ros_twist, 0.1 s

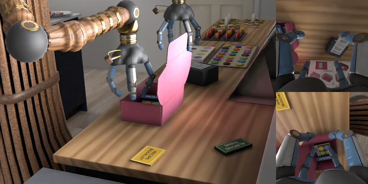R 481 -120 931, 0 0 -100, -50 87 0, 68, tips 0 -44 179, 44 0 179, 0 44 179, -44 0 178. L 522 324 1006, 0 0 -100, -71 71 0, 152, tips 0 86 179, 87 0 178, 0 -86 179, -86 0 179. Base. Camera 1049 -1338 1411, -38 86 -34, 92 39 -5

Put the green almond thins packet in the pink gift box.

right_twist: {linear: {x: 0.033, y: -0.168, z: 0.002}, angular: {x: 0.02, y: -0.02, z: -0.16}}
right_gripper: {position: 0.068}
right_thumb: {thumb_x: 0.000, thumb_y: 0.000, thumb_z: 0.000}
right_index: {index_x: 0.000, index_y: 0.000, index_z: 0.000}
right_middle: {middle_x: 0.000, middle_y: 0.000, middle_z: 0.000}
right_ring: {ring_x: 0.000, ring_y: 0.000, ring_z: 0.000}
left_twist: {linear: {x: 0.000, y: 0.000, z: 0.000}, angular: {x: 0.00, y: 0.00, z: 0.00}}
left_gripper: {position: 0.152}
left_thumb: {thumb_x: 0.000, thumb_y: 0.000, thumb_z: 0.000}
left_index: {index_x: 0.000, index_y: 0.000, index_z: 0.000}
left_middle: {middle_x: 0.000, middle_y: 0.000, middle_z: 0.000}
left_ring: {ring_x: 0.000, ring_y: 0.000, ring_z: 0.000}
cmd_vel: {linear: {x: 0.000, y: 0.000}, angular: {z: 0.00}}
